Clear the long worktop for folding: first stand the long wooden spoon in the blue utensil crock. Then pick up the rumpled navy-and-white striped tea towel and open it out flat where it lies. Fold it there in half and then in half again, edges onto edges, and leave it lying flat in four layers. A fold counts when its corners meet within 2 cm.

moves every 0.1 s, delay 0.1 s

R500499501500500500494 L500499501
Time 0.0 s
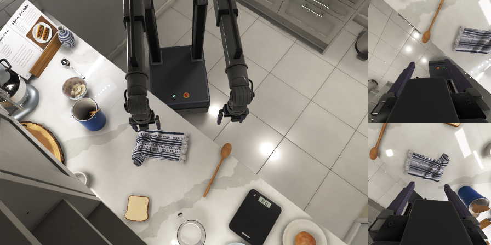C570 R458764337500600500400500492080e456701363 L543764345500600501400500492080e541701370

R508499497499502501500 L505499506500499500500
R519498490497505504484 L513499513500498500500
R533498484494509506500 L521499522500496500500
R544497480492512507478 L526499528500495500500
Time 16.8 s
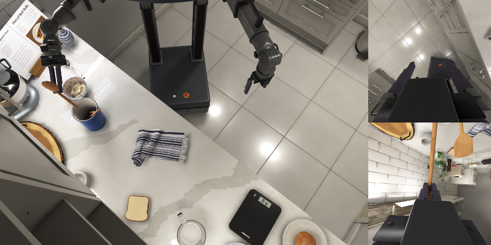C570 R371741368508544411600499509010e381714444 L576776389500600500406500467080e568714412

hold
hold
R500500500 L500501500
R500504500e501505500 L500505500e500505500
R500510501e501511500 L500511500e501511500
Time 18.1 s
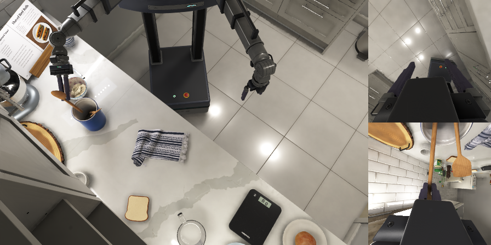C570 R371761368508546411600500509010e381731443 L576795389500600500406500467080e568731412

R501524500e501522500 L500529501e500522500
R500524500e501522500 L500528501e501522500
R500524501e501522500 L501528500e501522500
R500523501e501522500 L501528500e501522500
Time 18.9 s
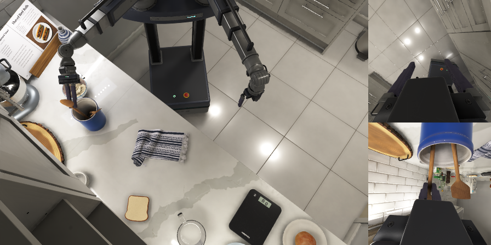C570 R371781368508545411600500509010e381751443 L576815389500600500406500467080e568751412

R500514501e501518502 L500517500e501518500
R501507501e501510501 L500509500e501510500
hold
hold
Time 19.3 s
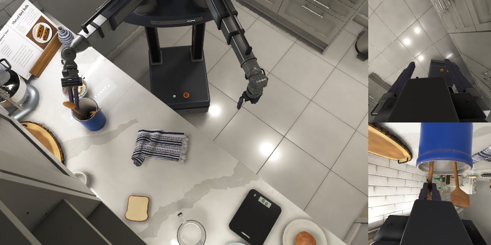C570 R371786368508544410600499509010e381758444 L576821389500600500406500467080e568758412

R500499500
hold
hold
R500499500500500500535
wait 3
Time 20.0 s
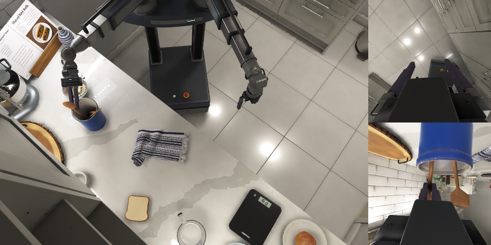C570 R371786368508544411600499509013e381758444 L576821389500600500406500467080e568758412

hold
hold
hold
hold
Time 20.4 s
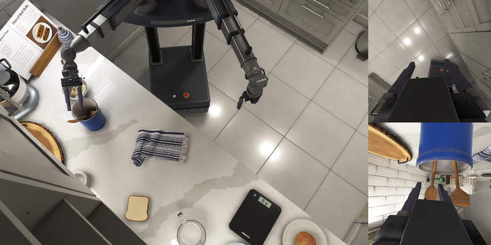C570 R371786368508544411600499509045e381758444 L576821389500600500406500467080e568758412

R500499508 L498499496498502501493
R499499521 L493499489495505502500
R506499531 L489498484493506502488
R520499533500498500500 L489498483492506502500
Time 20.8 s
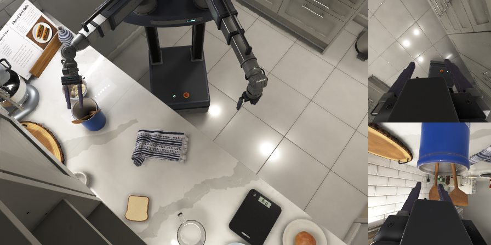C570 R371786372508544411600500509045e382758447 L575821386499600497405498470080e568758412

R535499530500496501500 L490498485493505502492
R546499524500495500500 L493498489495504502500
R553499512500493500500 L493498489495504502494
R554499495500490500500 L491497487494505502500
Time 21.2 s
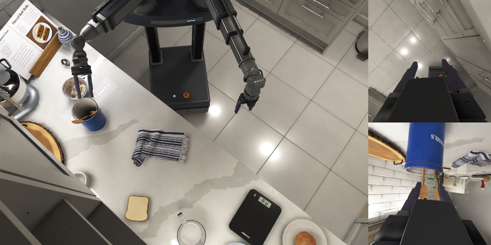C570 R384786384512544411599500514045e392758460 L571820380496599487403493478065e566758412

R554500485500489500500 L489496485492506502494
R554500484500489500500 L489496485492506501500
R557499487500488499500 L489495485492505501495
R557499490500488499500 L489495484492505502500
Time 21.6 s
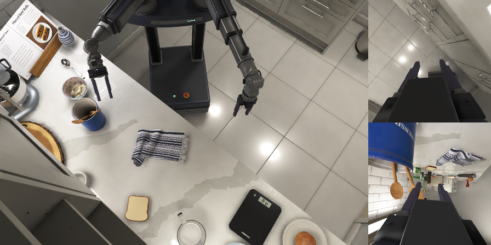C570 R410786380527544414595500530045e407758455 L566819373492597477401488488049e563758412

R557499492500488500500 L489494484492505502494
R557499494500488500500 L490494485492505501500
R554501497500488503500 L490493486493505501495
R549505501500487507500 L490493487493504501500
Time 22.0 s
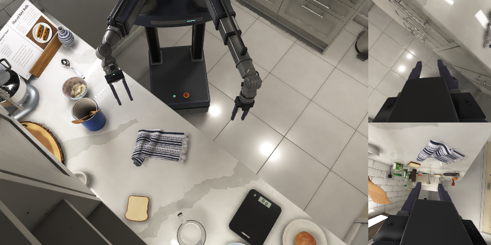C570 R432786376539544419590500544045e416758451 L562817367488594468401486496042e562758412

R541509503499487512503 L491493489493504501497
R530511504499487514500 L492494491494503501500
R521512501499488515497 L494495492495502501497
R516512496498489515500 L495496493496502500500
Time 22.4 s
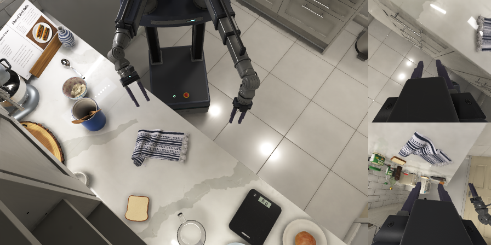C570 R450790377546550427579514560045e426758447 L558815362485590460401484503034e561758412

R513512493498489515496 L496496494497502500500
R511512493498490516505 L496496495497502500500
R509512494498490516500 L496496495497501500497
R508512495498490515500 L496496495497501501507
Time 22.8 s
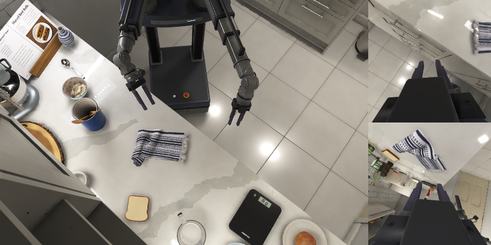C570 R456795375545559433563532570040e431758442 L556814359483588456401484506031e560758411

R507511494498489515500 L496496495497502501500
R506511495498489516500 L497496496497502500500
R505510495498490516503 L497496496497501500500
R505509495498490516500 L496496496497501500500
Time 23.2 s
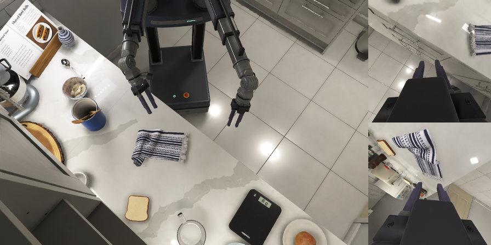C570 R459800372540567438542547578040e436758436 L555812357482586452402484509028e559758411

R504509495499489516497 L496496496497501500500
R503509496499489515500 L497496496498501500500
R503508495498489515496 L497496496498501500500
R503507495498490516505 L497496496497501500500
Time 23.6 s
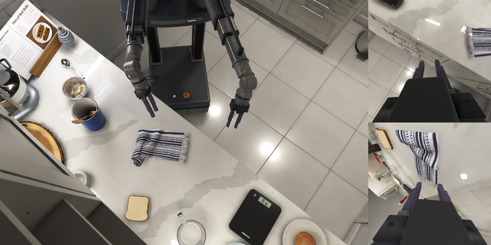C570 R461805370534574442517556581041e440758432 L553811355481584449402485511028e559758411

R503507495498490516500 L497496496497501500500
R502506495499489515500 L497496497498501500500
R502506495499488515500 L496496497498501500500
R502505494499489515500 L496496496497501500500
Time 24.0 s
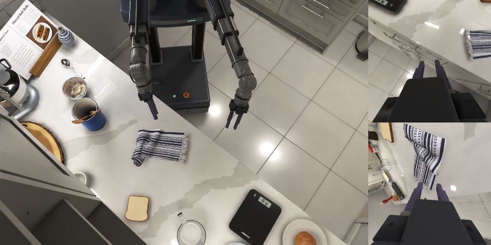C570 R462808368525579444491559580036e446758428 L552810354480582447402485513028e558758411

R502504494498489515497 L497495496497501500500
R503503494498489515500 L497496496497501501500
R502503494498489515500 L497496497498501501500
R503502494499489515500 L497496497498501500500
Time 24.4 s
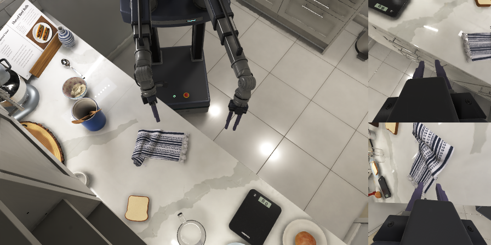C570 R463810365516582446465556575033e451758424 L551809352479580444402485515028e557758411

R503501494499489515500 L497495496497501500500
R504500494499489515500 L497495496497501500500
R504500493499489515503 L497495496498501500500
R505499493500488515500 L497495496498501500500
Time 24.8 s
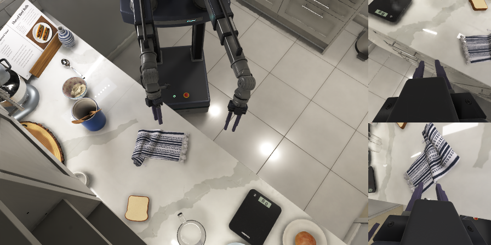C570 R464811362506584446441547566033e457758421 L549807350478578441403485517028e557758411

R507498492499488515497 L497495496497501500500
R508497492499489515500 L496495496497501500500
R510497492499489515492 L496494496497501500500
R511496492499488515500 L497494496497501500500
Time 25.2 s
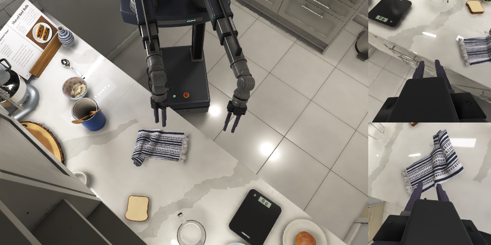C570 R468811358495583445420530552036e466758417 L548805348477575438403486520028e556758411

R515496491499488515500 L496494496496501500500
R518495491500488514500 L496493495496501500500
R525495491499487513500 L495493494496501499500
R535494491499486512500 L495492493495501499500
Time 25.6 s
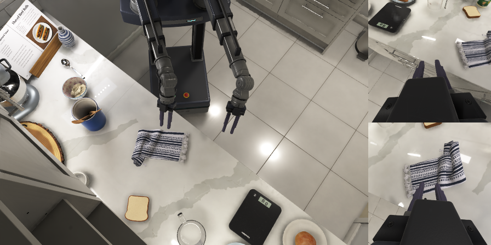C570 R474809355489581443408514538028e474758415 L546804346476572435403487521028e555758411

R537495492499488510500 L495492494495501500500
R534497495499492506500 L496492495496501500500
R523498498500495502500 L497494497497501500500
R510499500 L498497499
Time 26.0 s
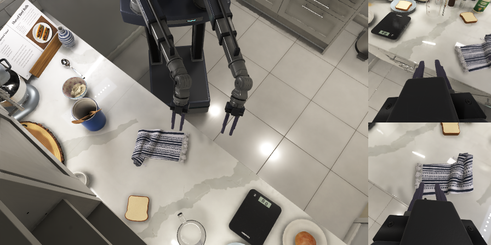C570 R488808351487579440402500522028e487758412 L545801343475568431403489524028e554758411

L499498500
hold
hold
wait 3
L499498501
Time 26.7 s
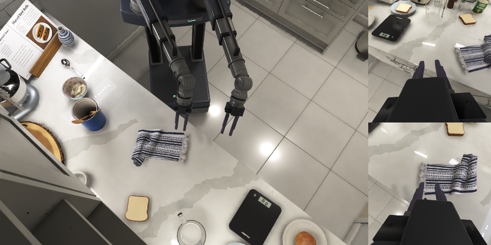C570 R491808351488579440402500520028e489758412 L544800343475567430404490524028e554758411

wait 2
L500499500500500500500
hold
R500503500e500505500 L500503501e500505500
R500511500e500513500 L499511501e500513501
R500520501e500519499 L499520500e499519499
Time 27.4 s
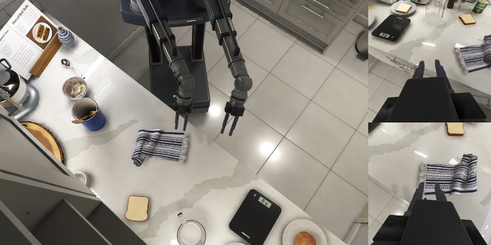C570 R491809351488579440402500520028e489760412 L544801343475567430404489524028e554760411

R499526501e500523498 L500526500e499523498
R499527500e500523497 L500527500e499523497
R500527500e500523497 L499527501e499523498
R500526501e500522498 L499525501e499522499
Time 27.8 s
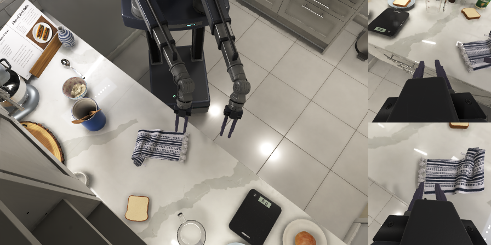C570 R491819351488580441402500520028e489771411 L544812343475568431404490524028e554771411

R499522501e500522501 L500522501e500522501
R499514500e501519504 L500514500e501519503
hold
hold
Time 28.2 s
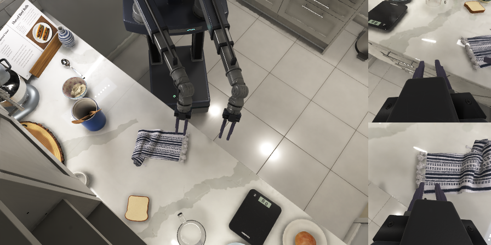C570 R491827351488579440402500520028e489778412 L544820343475567430404489524028e554778411

R500498501
hold
hold
R501504500504500499500
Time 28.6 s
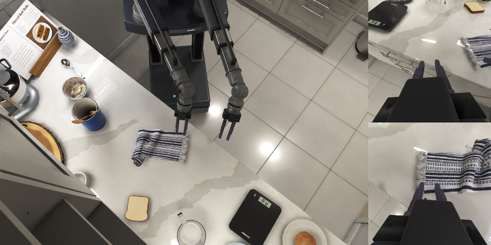C570 R491827351488579440402500520028e489778412 L544820343475567430404489524028e554778411

R501509500508500498500
R502512499510500498500
R502512499510500498500
R501510499509500498500
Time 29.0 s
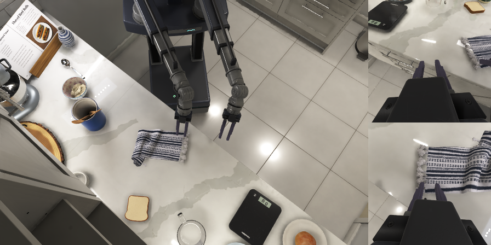C570 R492832351490586451402500520028e489778405 L544820343475567430404489524028e554778411

R501507500508500498500
R501505501506500499500
R501503501504500500500
L500499501
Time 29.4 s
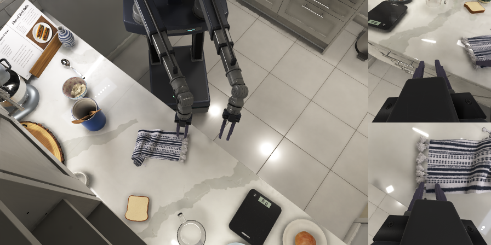C570 R492835351491591458402500520028e489778401 L544820343475567430404489524028e554778411

hold
R500500500500500499497
R500500500500500499496
R500500500500500500509
hold
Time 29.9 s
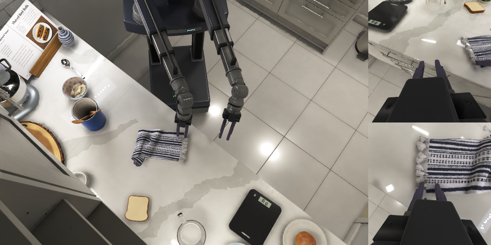C570 R492835351492591459402500520025e489778400 L544820343475567430404489524028e554778411

hold
hold
R499500500500500499490
R499500500500500499490
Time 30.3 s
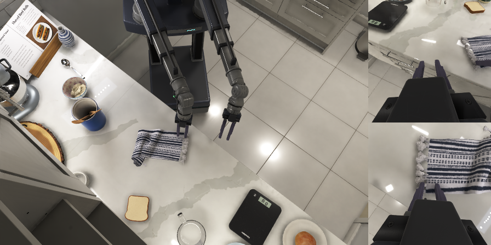C570 R493835351491591459402499520028e489778400 L544820343475567430404489524028e554778411

R499500500500500500490
R500500500500500500475
hold
hold
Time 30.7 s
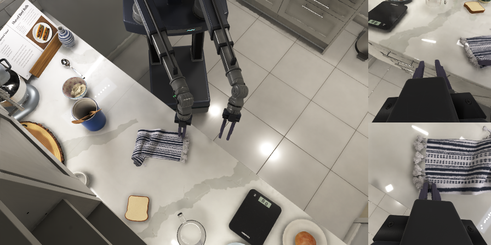C570 R492835351491591459402499520005e489778400 L544820343475567430404489524028e554778411

hold
hold
hold
hold
R500496498496500500500 L495500501
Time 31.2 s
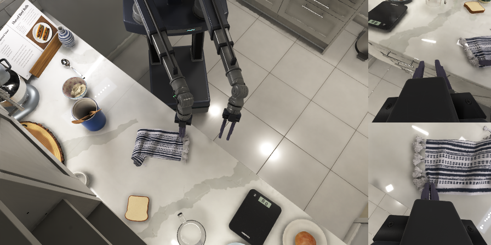C570 R492835351491591459402499520002e489778400 L544820343475567430404489524028e554778411

R499492497491500500500 L489500502
R498486496487500500500 L484500503
R497481495485499500500 L482500504501500499500
R497479495484499500500 L481500504
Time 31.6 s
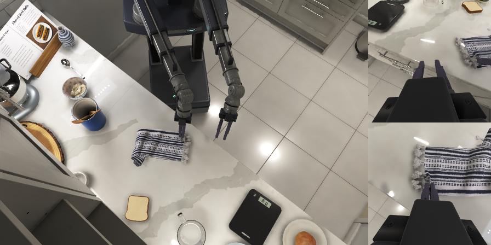C570 R492831349491585447402502519002e488778405 L539820344475567430404490524028e551778412

R497479495485499499500 L482500503501500500500
R498486497490500499500 L489500503
R499493499496500500500
hold
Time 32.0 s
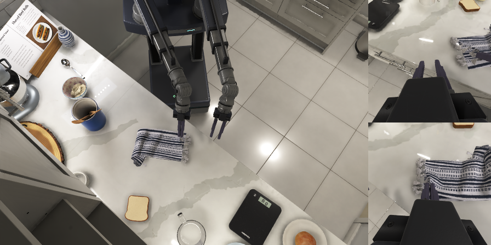C570 R491825348492574433402506518002e486778413 L533821345476568431403490524028e545778413

hold
hold
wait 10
R498493495496499499500 L496499501
R495487488492499497500 L491499502
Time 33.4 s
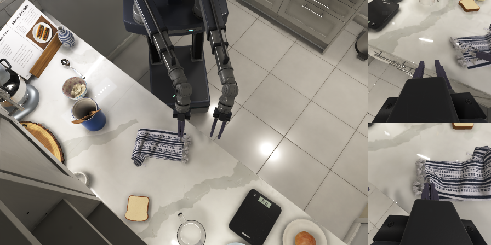C570 R491824347493574433402506517002e486778413 L533821345475568431404490524028e545778413

R492482482489498495500 L485500503500500499500
R491477477487497494500 L481501504501500498500
R489475472486496492500 L476501505501499498500
R488475469487496491500 L472502506502499498500
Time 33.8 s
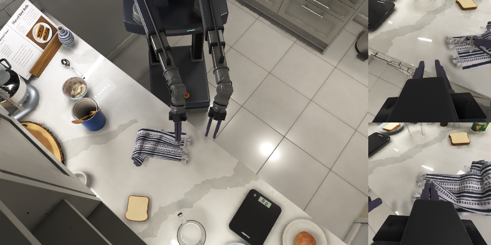C570 R487816337502560420402518511002e478778411 L525821346477569431403491524028e537778414

R487475466488495490500 L467503506502499497500
R487476465489494489500 L464505506503499496500
R486476462490494488500 L459506506504499495500
R486478462491494488500 L458506506504499495500
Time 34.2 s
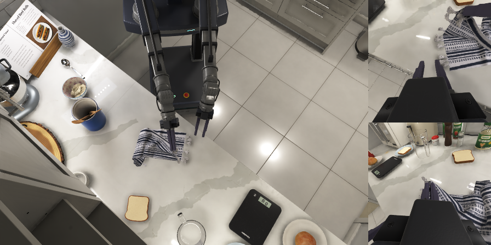C570 R482806322517545412406534499002e466778401 L510824349482573434402496522028e522778415

R489483469494495491500 L465505505503499496500
R492488479496496493500 L475503504503499497500
R496492490 L487501503
R499496497
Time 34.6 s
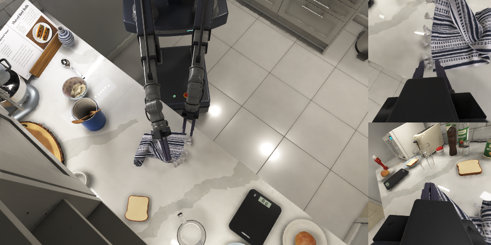C570 R478802312526538411410543492002e459778393 L499826350487576437402500520028e511778415

L500499501500500500500
hold
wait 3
R501499501
R502499501 L501499500
